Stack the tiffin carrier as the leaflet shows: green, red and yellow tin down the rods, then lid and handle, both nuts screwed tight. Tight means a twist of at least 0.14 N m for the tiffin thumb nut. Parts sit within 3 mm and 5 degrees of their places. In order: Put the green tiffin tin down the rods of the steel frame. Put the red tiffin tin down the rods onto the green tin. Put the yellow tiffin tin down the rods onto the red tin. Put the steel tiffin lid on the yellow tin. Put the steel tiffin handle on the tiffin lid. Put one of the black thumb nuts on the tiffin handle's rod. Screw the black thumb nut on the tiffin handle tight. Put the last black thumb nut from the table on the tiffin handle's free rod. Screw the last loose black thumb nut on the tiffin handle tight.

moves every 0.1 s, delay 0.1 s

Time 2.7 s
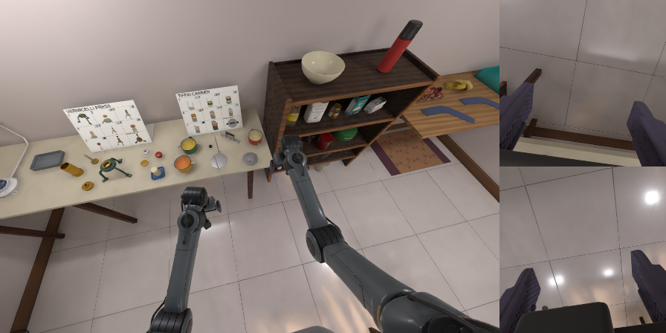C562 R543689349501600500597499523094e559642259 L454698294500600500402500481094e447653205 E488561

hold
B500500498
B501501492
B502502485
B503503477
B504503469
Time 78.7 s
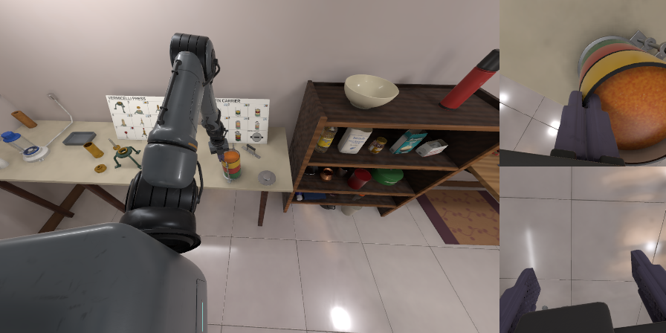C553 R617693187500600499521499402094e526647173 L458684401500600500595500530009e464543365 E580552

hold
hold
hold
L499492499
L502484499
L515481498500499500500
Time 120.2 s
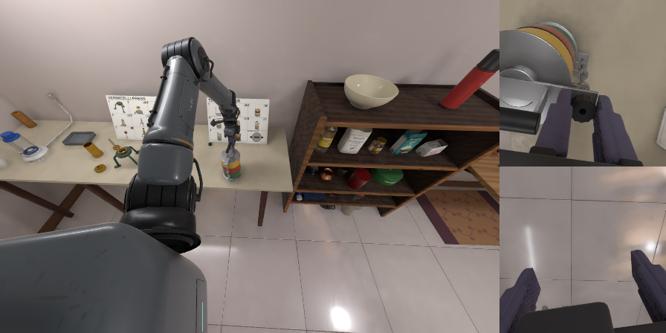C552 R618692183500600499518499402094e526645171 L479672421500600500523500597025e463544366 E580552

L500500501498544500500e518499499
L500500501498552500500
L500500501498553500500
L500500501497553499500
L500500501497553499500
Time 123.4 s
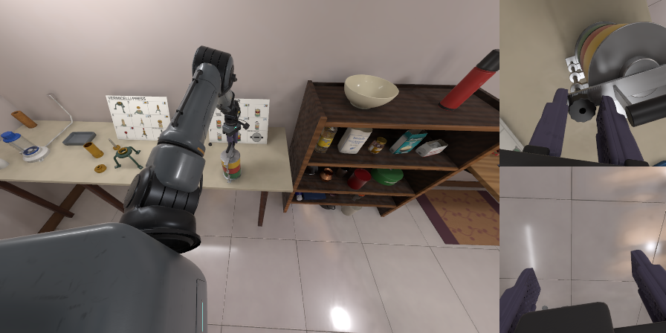C552 R617692183500600499518499402094e526645171 L481672420497599489445489417031e479549366 E580552

L500499501501446506500
L500499501502446506500
L500499500502446507500
L500500499501446507500
L500500500501446507500
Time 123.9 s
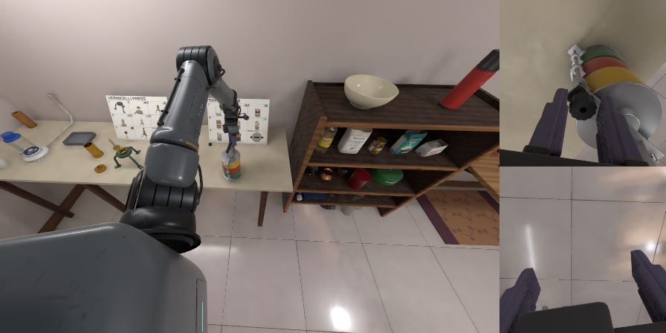C552 R617692183500600500518500402094e526645171 L480672421497599488545491411031e470548367 E580552

L499500501501445507500
L500499501502445507500
L500499500502446507500
L500500500501446506500
L500500500501446506500
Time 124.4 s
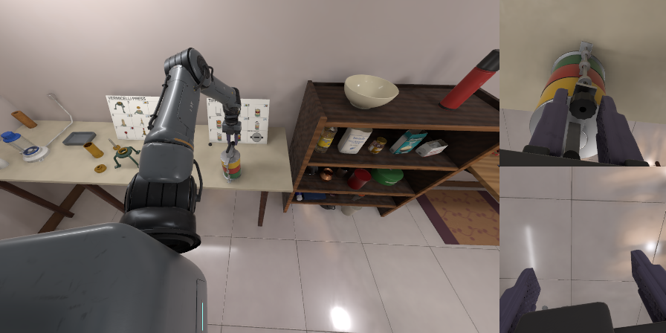C552 R618692183500600499518499402094e526645171 L479672422497599488600502494031e461551368 E580552

L500500500501446507500
L500500501502446507500
L500500500502446507500
L499500500501446507500
L499500500501445506500
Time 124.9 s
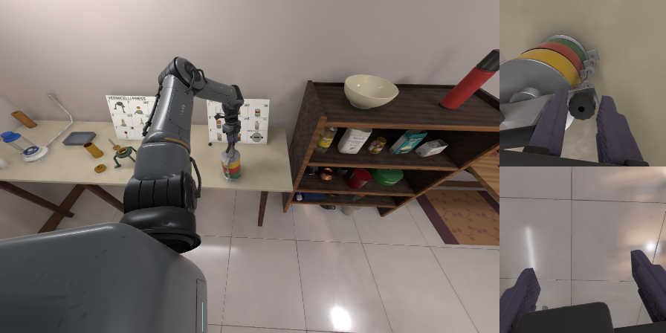C552 R617692183500600499518499402094e526645171 L479671421498599488555511583031e455558369 E580552

L500500500501445506500
L500500500501446507500
L500501499501446507500
L500500500501446507500
L500500500501446506500
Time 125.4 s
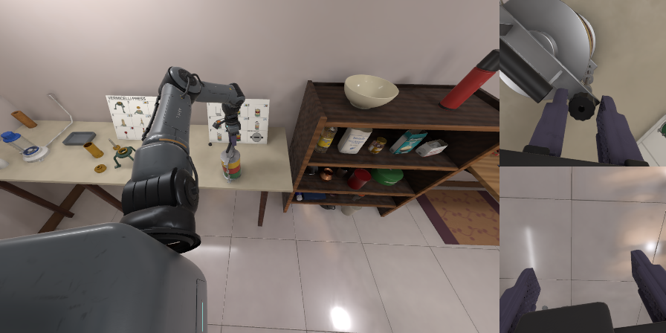C552 R618692183500600499518499402094e526645171 L479671420498599488455510589031e452563369 E580552

L500501500502449506483
L500500500501465504500
L500500500500484502500
L500500500500495501500
hold
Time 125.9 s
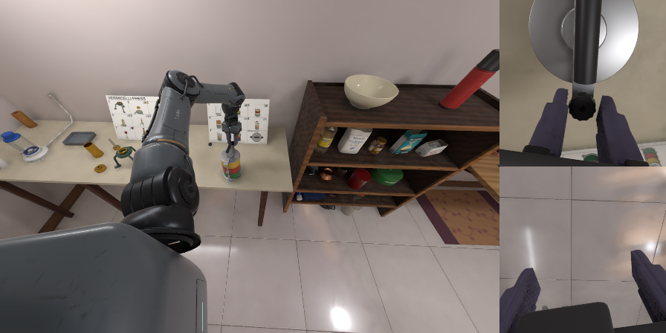C552 R617692183500600499518499402094e526645171 L480672420498599488406502535028e451566370 E580552

L500500500
hold
hold
hold
L500500500499523497500
L500500500499546494500
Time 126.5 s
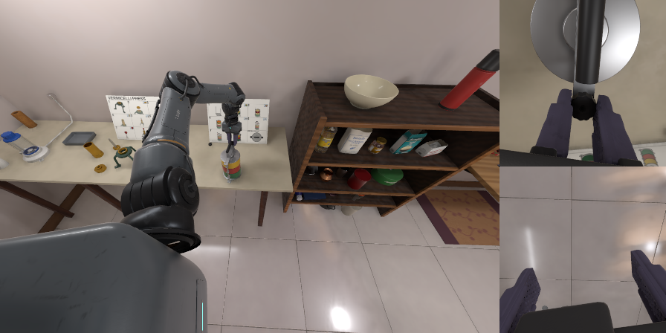C552 R617692183500600499518499402094e526645171 L480672420498599488408502538024e451566370 E580552

L500500500499554493500
L500500500498555493500
L500500500498555493500e505489499
L500500500497555492500
L500500499497555492500
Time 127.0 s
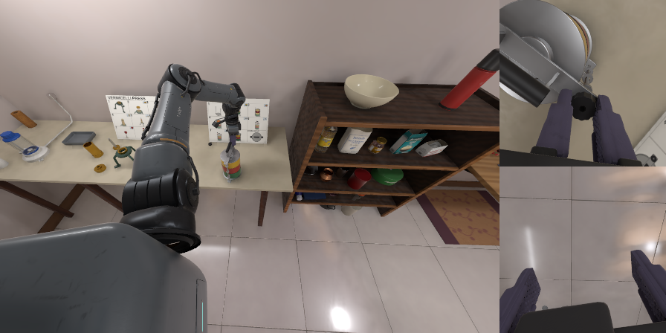C552 R617692183500600499518499402094e526645171 L479671420497599489486510598024e452561369 E580552

L500500499497554493500
L500500499497554494500
L499500500497555494500
L499500500497555494500
L499500500497554494500
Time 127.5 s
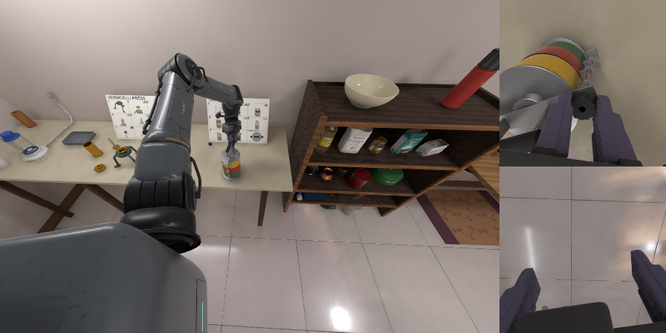C552 R617691183500600499518499402094e526645171 L479671421497599489579509561024e456555369 E580552

L500500500498554494500
L500500500498555494500
L500500500498555493500
L500500500499554493500
L500500500499554492500
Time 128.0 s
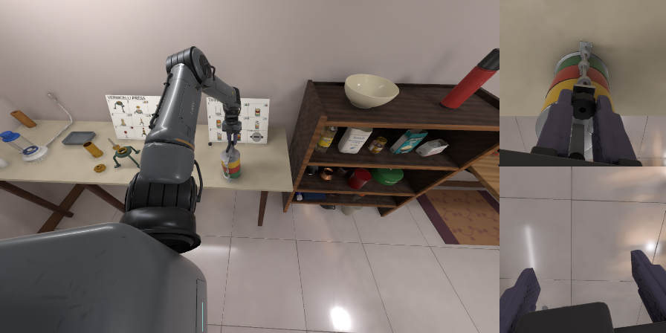C552 R618691183500600499518499402094e526645171 L479671422496599488593499463023e464550368 E580552

L500500500498554492500
L501500500497555492500
L501500500497555492500
L501500500497554492500
L500500500496554493500
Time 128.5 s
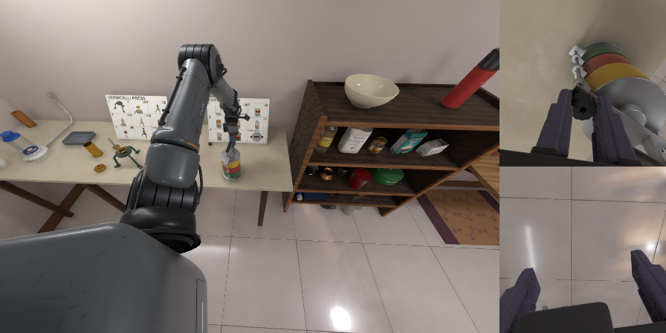C552 R617691183500600499518499402094e526645171 L480671422496599490514491401024e472547366 E580552

L500500500496555493500
L500500500497554493500
L500500500497554494500
L500500500497551495515
L500500500498535496507
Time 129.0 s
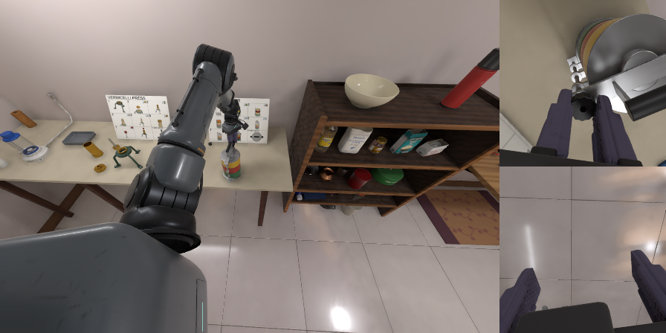C553 R617692187500600499521499402094e526646173 L474672421498599489423492436024e475549366 E580552

L500500500499516498500
L500500500499505500500
hold
hold
hold
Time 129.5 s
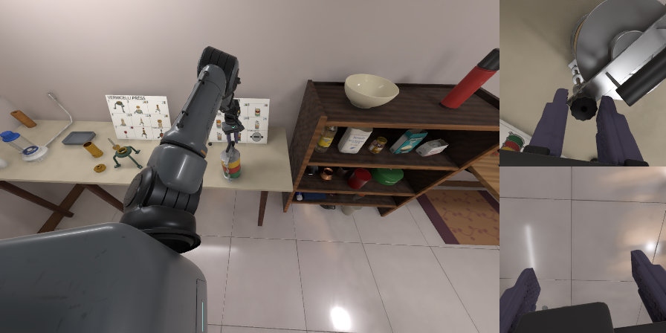C552 R617691183500600499518499402094e526645171 L480671420498599489409493459031e483549365 E580552

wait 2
L500500500501477503500
L500500500501454506500
L500500500501446506500
L500500500502445506500
L500501500502445507500
